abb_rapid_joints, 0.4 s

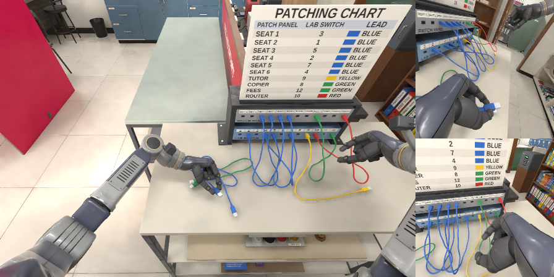R joints 61 31 -20 113 41 -99 25, 455 -375 1063, 27 46 -85, 85 -52 -1, 15, tips 15 25 124, 15 68 126, 6 43 74, -10 40 66, -22 39 60. L joints 27 40 -61 66 97 -77 -17, 428 -25 922, -67 -48 -56, -58 81 0, 2, tips 16 -34 124, 16 -58 126, 7 -45 63, -10 -42 56, -22 -42 51. Torso joints 632. Base. Head 0 47. Camera 113 -1 1493, 68 0 -73, 0 -100 0
T_ROB_R: MoveAbsJ [60.8,31.1,-19.6,112.8,41.2,-98.8,25.2], vmax, fine, tool0;
T_ROB_R: g_MoveTo 15.4;
T_ROB_R: Set_thumb [14.9,25.5,124.1];
T_ROB_R: Set_index [15.4,68.5,125.8];
T_ROB_R: Set_middle [6.4,43.3,74.3];
T_ROB_R: Set_ring [-10.0,40.1,66.5];
T_ROB_R: Set_little [-21.5,39.2,60.1];
T_ROB_L: MoveAbsJ [27.2,40.4,-60.5,65.7,97.2,-77.4,-17.4], vmax, fine, tool0;
T_ROB_L: g_MoveTo 1.8;
T_ROB_L: Set_thumb [15.8,-34.3,124.2];
T_ROB_L: Set_index [15.7,-57.7,126.1];
T_ROB_L: Set_middle [6.8,-44.6,63.1];
T_ROB_L: Set_ring [-9.9,-42.1,56.0];
T_ROB_L: Set_little [-21.8,-41.7,50.6];
Set_torso [632.4];
Set_base [0.0,0.0,0.0];
Set_head [0.0,47.0];

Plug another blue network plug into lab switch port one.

T_ROB_R: MoveAbsJ [60.9,31.1,-19.6,112.9,41.3,-98.9,25.2], vmax, fine, tool0;
T_ROB_R: g_MoveTo 15.6;
T_ROB_R: Set_thumb [15.1,25.3,124.1];
T_ROB_R: Set_index [15.2,68.1,125.5];
T_ROB_R: Set_middle [6.4,43.4,73.8];
T_ROB_R: Set_ring [-9.9,40.1,66.2];
T_ROB_R: Set_little [-21.2,38.8,59.7];
T_ROB_L: MoveAbsJ [29.4,42.9,-54.6,65.5,106.0,-77.9,-4.8], vmax, fine, tool0;
T_ROB_L: g_MoveTo 0.0;
T_ROB_L: Set_thumb [17.7,-48.3,120.3];
T_ROB_L: Set_index [18.8,-41.3,120.0];
T_ROB_L: Set_middle [6.7,-44.6,63.1];
T_ROB_L: Set_ring [-10.0,-42.3,55.8];
T_ROB_L: Set_little [-21.3,-41.3,50.9];
Set_base [0.1,0.0,0.0];
Set_head [-0.2,46.9];
